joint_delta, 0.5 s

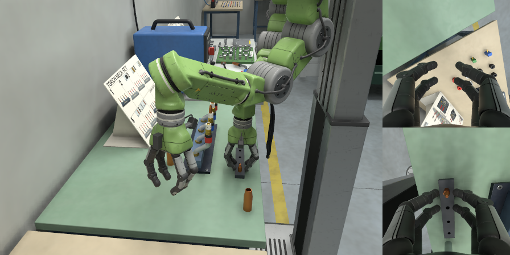R joints -70 -26 66 41 151 96 -137, 204 135 30, 0 0 -100, 100 -3 0, 26, tips 19 -21 147, 18 21 146, -18 21 147, -18 -21 146. L joints 44 -17 60 70 126 138 53, 370 486 201, 4 7 -100, -86 50 0, 34, tips 18 25 147, 18 -25 146, -18 -25 146, -18 25 146. Torso joints 843. Base. Camera 230 1089 652, 13 -88 -45, -99 -13 -3

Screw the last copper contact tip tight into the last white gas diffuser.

R500501498499501497501491t500505500i500496500m500494500r500504500 Lt500500500i500500500m500501500r500499500 B500500500
